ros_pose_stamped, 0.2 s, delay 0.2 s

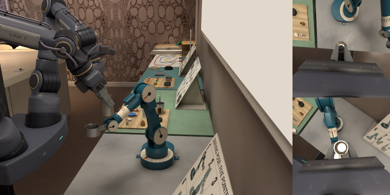R 451 -125 1169, 39 34 -86, 66 -75 0, 39. L 367 101 1135, 25 0 -97, 1 -100 0, 16. Base. Camera 708 -935 1443, -15 94 -30, 99 15 -3
right_pose: {position: {x: 0.4512, y: -0.1249, z: 1.1689}, orientation: {x: -0.901, y: -0.342, z: -0.249, w: 0.093}}
right_gripper: {position: 0.0393}
left_pose: {position: {x: 0.3672, y: 0.1008, z: 1.1353}, orientation: {x: -0.992, y: -0.003, z: -0.125, w: 0.002}}
left_gripper: {position: 0.0162}
base: {forward: 0.0000, left: 0.0000, turn_left: 0.000}

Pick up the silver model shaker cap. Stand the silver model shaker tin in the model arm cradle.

right_pose: {position: {x: 0.3980, y: -0.1361, z: 1.1592}, orientation: {x: -0.902, y: -0.342, z: -0.246, w: 0.094}}
right_gripper: {position: 0.0302}
left_pose: {position: {x: 0.3385, y: 0.0729, z: 1.1536}, orientation: {x: -0.993, y: -0.003, z: -0.122, w: 0.001}}
left_gripper: {position: 0.0084}
base: {forward: 0.0000, left: 0.0001, turn_left: 0.000}
